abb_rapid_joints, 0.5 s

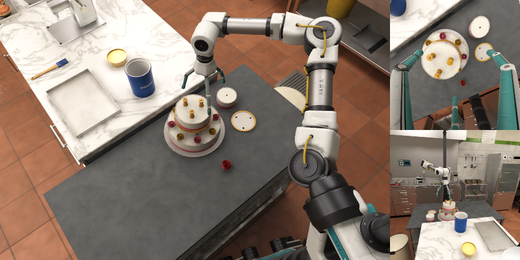R joints 53 127 -69 91 -69 80 4, 175 -701 278, 0 1 -100, -79 62 1, 175, tips 0 -97 199, 84 48 199, -83 48 200. Torso joints 441. Base. Camera 398 23 1258, -12 -50 -86, -96 28 -3
MoveAbsJ [52.9,126.9,-69.3,90.8,-68.6,79.8,4.2], vmax, fine, tool0;
g_MoveTo 174.9;
Set_thumb [0.0,-96.9,199.5];
Set_index [83.8,48.1,199.4];
Set_middle [-83.1,48.1,199.8];
Set_torso [440.8];
Set_base [0.0,0.0,0.0];

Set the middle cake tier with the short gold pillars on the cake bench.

MoveAbsJ [50.4,116.9,-71.6,87.4,-71.8,73.0,9.0], vmax, fine, tool0;
Set_index [83.8,48.0,199.5];
Set_middle [-83.0,48.0,199.9];
Set_base [0.2,0.0,0.0];
